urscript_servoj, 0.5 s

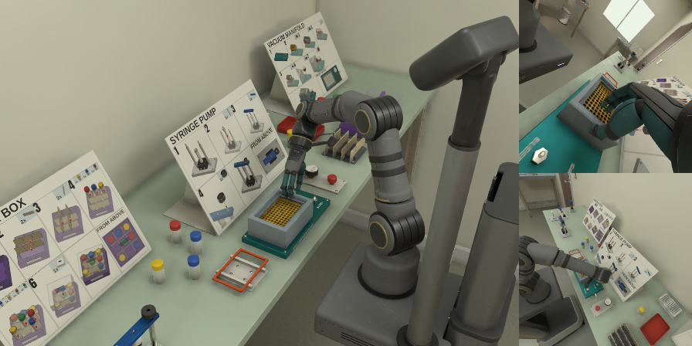R joints 33 18 0 102 34 91 -131, 368 -89 94, -7 14 -99, 2 99 14, 36, tips 13 15 104, 18 64 105, 3 64 105. Torso joints 529. Base. Camera -153 1008 974, 41 -72 -56, -87 -49 -1
servoj([0.5803, 0.3117, -0.0073, 1.7811, 0.6013, 1.5926, -2.2799])
rq_move(142)
set_thumb([0.013, 0.015, 0.104])
set_index([0.018, 0.064, 0.105])
set_middle([0.003, 0.064, 0.105])
set_torso([0.529])
set_base([0.000, 0.000, 0.0000])

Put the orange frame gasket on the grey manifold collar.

servoj([0.5821, 0.2765, -0.0068, 1.7356, 0.6032, 1.6609, -2.2349])
rq_move(141)
set_thumb([0.013, 0.016, 0.104])
set_index([0.018, 0.063, 0.105])
set_middle([0.003, 0.063, 0.105])
